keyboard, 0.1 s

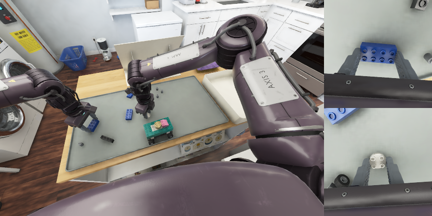R -82 513 329, 0 100 0, 36 0 93, 30. L -369 510 263, 0 100 0, -17 0 -99, 62. Base. Head -12 54. Camera 540, 0 81 59, 100 0 0

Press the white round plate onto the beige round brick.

L> x10
